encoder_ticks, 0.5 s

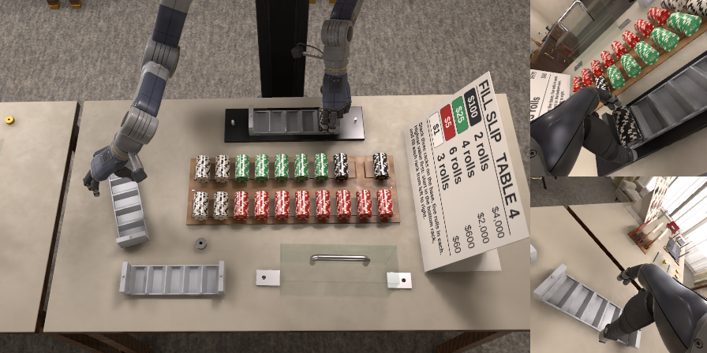R joints 43 34 -40 83 -13 -95 65, 512 -424 112, 0 0 -100, 29 -96 0, 92, tips 15 -7 125, 24 100 126, 6 100 125, -10 40 66, -21 39 60. L joints -6 -40 -18 128 -27 -55 26, 271 124 54, 0 0 -100, -100 -1 0, 82, tips 15 1 125, 24 -95 126, 7 -96 125, -10 -41 66, -21 -39 59. Torso joints 684. Base. Camera 1061 -5 1303, -43 -3 -90, -1 100 -3
2533,2431,1598,2992,1896,972,2787,92,15,-7,125,24,100,126,6,100,125,-10,40,66,-21,39,60,1975,1588,1845,3501,1743,1427,2346,82,15,1,125,24,-95,126,7,-96,125,-10,-41,66,-21,-39,59,684,0,0,2048

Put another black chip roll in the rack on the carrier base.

2532,2432,1599,2990,1896,972,2788,92,15,-7,125,24,100,126,6,100,125,-10,40,66,-21,39,60,1999,1725,1864,3540,1833,1272,2255,82,15,2,125,24,-95,126,7,-96,125,-10,-41,66,-21,-39,59,684,0,0,2048
